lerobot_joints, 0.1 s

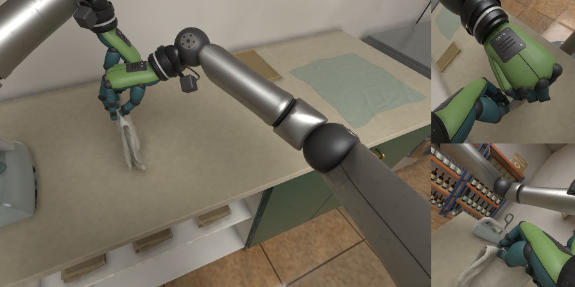R joints 70 0 -59 70 108 -64 -52, 495 224 209, -14 47 -87, -25 83 49, 0, tips 14 39 124, 22 50 126, 2 49 125, -13 47 122, -28 48 109. L joints 87 36 -69 74 86 -103 -36, 592 249 212, -15 49 -86, -24 83 51, 0, tips 16 -41 124, 22 -53 126, 4 -51 124, -12 -47 122, -28 -49 109. Camera 127 0 547, 64 0 -77, 1 -100 0
{"right_j1.pos": 69.6, "right_j2.pos": 0.2, "right_j3.pos": -58.9, "right_j4.pos": 69.7, "right_j5.pos": 108.1, "right_j6.pos": -63.6, "right_j7.pos": -51.8, "right_grip.pos": 0, "right_thumb_x.pos": 13.8, "right_thumb_y.pos": 39.0, "right_thumb_z.pos": 124.1, "right_index_x.pos": 21.5, "right_index_y.pos": 50.0, "right_index_z.pos": 125.6, "right_middle_x.pos": 2.0, "right_middle_y.pos": 48.6, "right_middle_z.pos": 124.7, "right_ring_x.pos": -12.6, "right_ring_y.pos": 46.8, "right_ring_z.pos": 121.9, "right_little_x.pos": -28.0, "right_little_y.pos": 48.5, "right_little_z.pos": 109.3, "left_j1.pos": 87.1, "left_j2.pos": 35.9, "left_j3.pos": -68.6, "left_j4.pos": 73.9, "left_j5.pos": 86.1, "left_j6.pos": -103.1, "left_j7.pos": -36.1, "left_grip.pos": 0, "left_thumb_x.pos": 15.6, "left_thumb_y.pos": -41.0, "left_thumb_z.pos": 123.5, "left_index_x.pos": 21.8, "left_index_y.pos": -53.2, "left_index_z.pos": 126.1, "left_middle_x.pos": 3.9, "left_middle_y.pos": -51.0, "left_middle_z.pos": 124.4, "left_ring_x.pos": -12.2, "left_ring_y.pos": -46.7, "left_ring_z.pos": 121.6, "left_little_x.pos": -27.8, "left_little_y.pos": -49.1, "left_little_z.pos": 109.4}

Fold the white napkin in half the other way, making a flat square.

{"right_j1.pos": 69.5, "right_j2.pos": 0.2, "right_j3.pos": -58.9, "right_j4.pos": 69.8, "right_j5.pos": 108.1, "right_j6.pos": -63.6, "right_j7.pos": -51.7, "right_grip.pos": 0, "right_thumb_x.pos": 20.5, "right_thumb_y.pos": 78.5, "right_thumb_z.pos": 101.7, "right_index_x.pos": 18.1, "right_index_y.pos": 25.8, "right_index_z.pos": 112.5, "right_middle_x.pos": 5.1, "right_middle_y.pos": 38.1, "right_middle_z.pos": 118.7, "right_ring_x.pos": -12.6, "right_ring_y.pos": 47.2, "right_ring_z.pos": 121.7, "right_little_x.pos": -27.8, "right_little_y.pos": 49.2, "right_little_z.pos": 109.3, "left_j1.pos": 87.1, "left_j2.pos": 35.9, "left_j3.pos": -68.6, "left_j4.pos": 73.9, "left_j5.pos": 86.1, "left_j6.pos": -103.1, "left_j7.pos": -36.2, "left_grip.pos": 0, "left_thumb_x.pos": 21.1, "left_thumb_y.pos": -77.3, "left_thumb_z.pos": 102.4, "left_index_x.pos": 18.6, "left_index_y.pos": -29.3, "left_index_z.pos": 113.9, "left_middle_x.pos": 4.7, "left_middle_y.pos": -42.0, "left_middle_z.pos": 119.9, "left_ring_x.pos": -12.2, "left_ring_y.pos": -47.4, "left_ring_z.pos": 121.6, "left_little_x.pos": -27.7, "left_little_y.pos": -49.9, "left_little_z.pos": 109.4}
